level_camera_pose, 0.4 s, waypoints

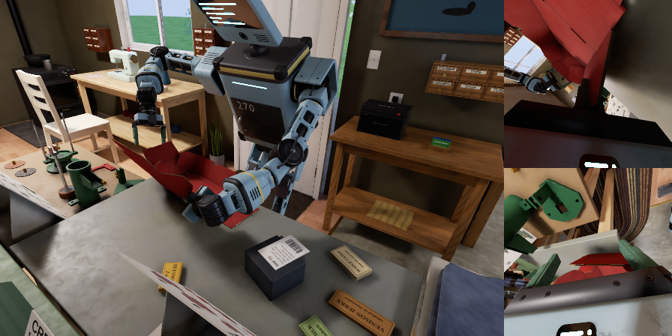R -435 513 1150, 9 87 -49, 75 27 61, 110. L -211 573 810, -53 36 77, -57 52 -64, 3. Base. Camera 1424, 1 48 88, 100 -2 0
R391628537509587451575527561110 L447643452447536577443552436003 B500500500

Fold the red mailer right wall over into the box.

L449644449440536572449552431000
